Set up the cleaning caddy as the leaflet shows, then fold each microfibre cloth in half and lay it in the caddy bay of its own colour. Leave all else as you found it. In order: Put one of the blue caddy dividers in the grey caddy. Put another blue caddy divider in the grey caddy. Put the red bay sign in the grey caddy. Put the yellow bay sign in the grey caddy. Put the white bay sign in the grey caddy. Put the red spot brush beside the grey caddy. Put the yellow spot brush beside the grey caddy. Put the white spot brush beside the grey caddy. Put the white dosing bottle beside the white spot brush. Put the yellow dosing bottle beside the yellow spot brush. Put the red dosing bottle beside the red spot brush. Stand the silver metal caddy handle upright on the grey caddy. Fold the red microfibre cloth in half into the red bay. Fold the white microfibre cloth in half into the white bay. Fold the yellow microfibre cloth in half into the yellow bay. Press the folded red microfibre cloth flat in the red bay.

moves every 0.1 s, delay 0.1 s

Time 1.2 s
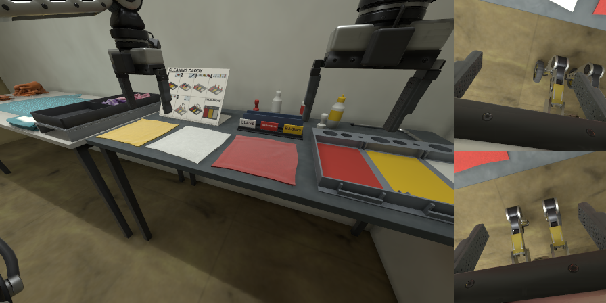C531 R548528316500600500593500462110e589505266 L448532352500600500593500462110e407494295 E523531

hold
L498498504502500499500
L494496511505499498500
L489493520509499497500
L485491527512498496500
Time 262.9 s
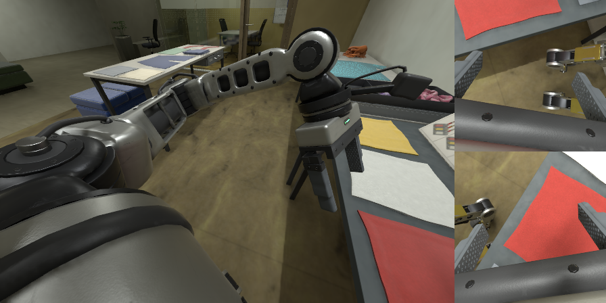C542 R589554262478583550592500540110e611537169 L550561291538581456424500435109e470545345 E545542

B500500422
B500500426
L500500500 B500500430
B500500436
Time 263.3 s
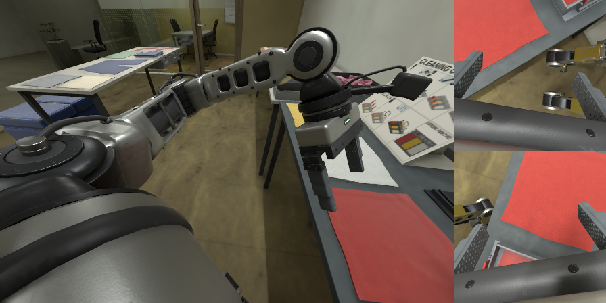C542 R589554262478583551592500540110e611537169 L550561291538581456424500435109e470545345 E545542

B500500444
R500500501 B500500454
B500500464
L499500501 B500500475
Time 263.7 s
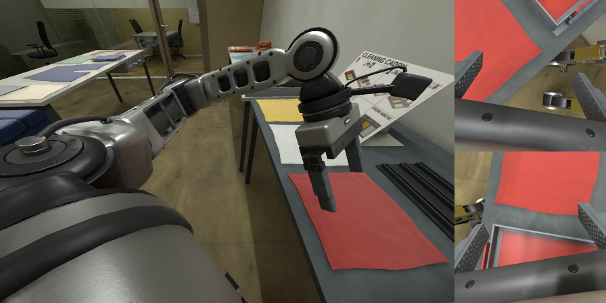C542 R589554262478583551592500540110e612537170 L550561291538581456424500435109e468545345 E545542

B500500487
R499500501 B504500497
B512500500
B517500500
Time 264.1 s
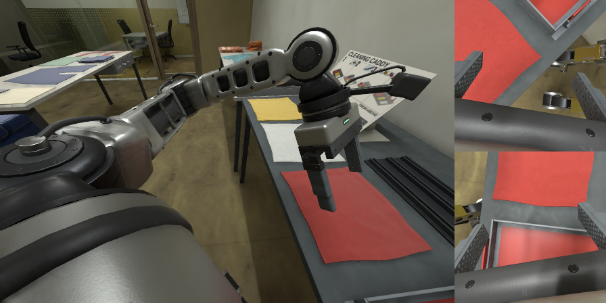C542 R589554262478583551592500540110e611537169 L550561292538581456424500435109e470545345 E545542

B514500500
hold
hold
hold
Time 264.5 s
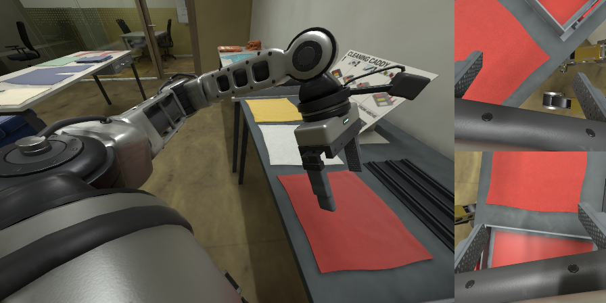C542 R589554262478583550591500540110e611537169 L550561292538581456424500435109e470545345 E545542

hold
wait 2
E493500
E474499
E446499
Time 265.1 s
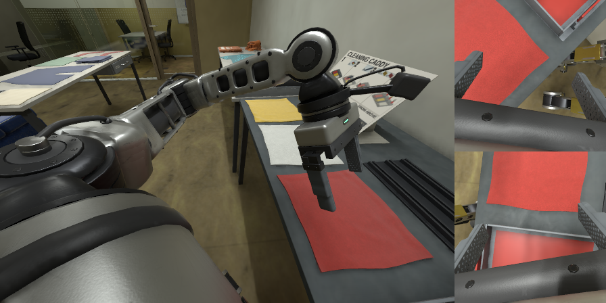C542 R589554263477583550591500541110e612537170 L549561292538581456424500435109e469545345 E545542

E414498
E386497
E362497
E346496
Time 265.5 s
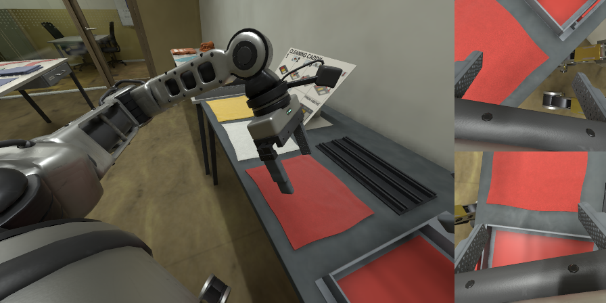C542 R575554288463583541575500566110e625537206 L529561304550581470448500415109e436546331 E527542

E339496
E340496
E349496
E367497
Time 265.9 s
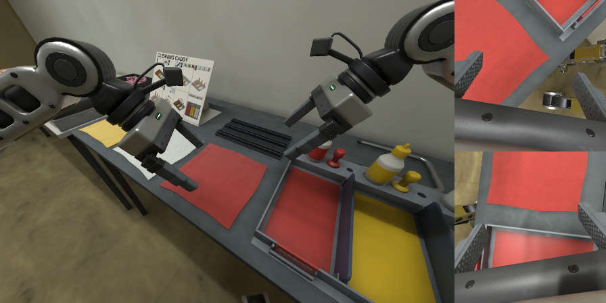C541 R523554323446583509517500599110e613537290 L477562306558581507512500401109e388546269 E488541

E392497
E423498
E455499
hold
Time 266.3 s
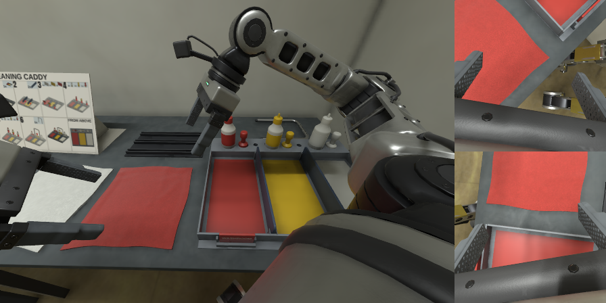C540 R475555323448583482467500594110e570538338 L443562286547581535559500419109e383546210 E459540

hold
hold
hold
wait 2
B501500500
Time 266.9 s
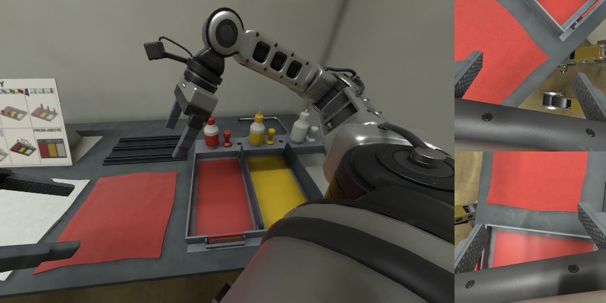C540 R469555321450583478460500592110e562538343 L439562281544581538565500424109e385546201 E455540

B508500500
B516500500
B517500500
B510500500
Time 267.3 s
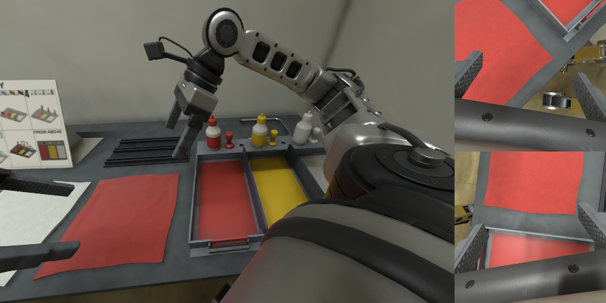C540 R469555321450583478460500592110e563538342 L439562281544581538565500424109e386546201 E455540

hold
hold
hold
hold
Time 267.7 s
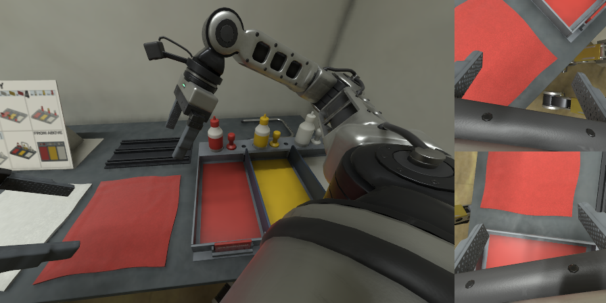C540 R469555321450583478460500592110e562538343 L439562281544581538565500424109e385546201 E455540

hold
R503501507500504499500
R507501515500508498495
R512502525500512496500
R515501532500516495500
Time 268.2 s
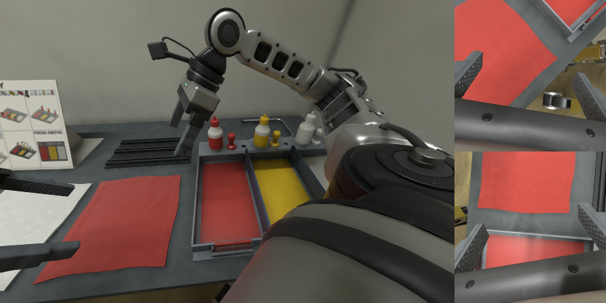C540 R470555323450584480463500593110e563538342 L439562281544581538565500424109e385546201 E455540

R516501534499518495497
R516500535499518495494
R516500534500517494500
R516500532500517494497
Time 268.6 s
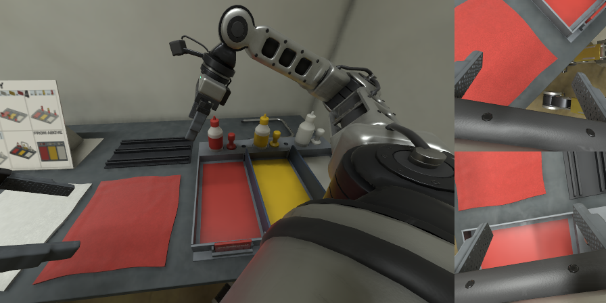C540 R477555338453588492489504599099e568537340 L439562281544581538565500424109e385546201 E455540

R516500532500518495500
R516500534500518495497
R515500534500518494500
R515499534500517494497
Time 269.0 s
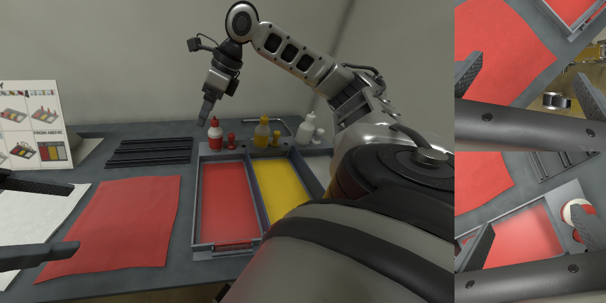C540 R483555352459591503516504599093e570536339 L439562281544581538565500424109e385546201 E455540

R516500533500517495500
R518501533500518495495
R519503534500518495500
R520505535499518496495
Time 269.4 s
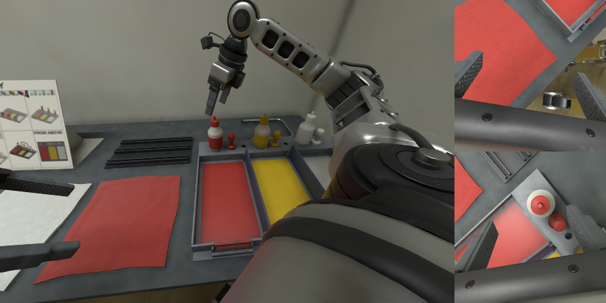C540 R489555365467594511538502592085e569536340 L439562281544581538565500424109e385546201 E455540

R521507535498518496500e499498500
R522508535498518497494e499497499
R523509535498518498500
R525511535498518498494
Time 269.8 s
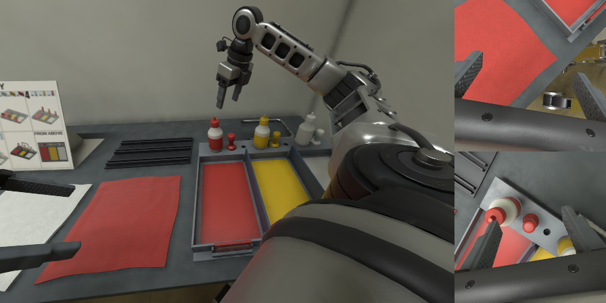C540 R499558382478596517564501577074e568536340 L439563281544581538565500424109e385546201 E455540

R525511534498518497500
R524511532498518497494
R526511530498518497500
R530512529498517498497
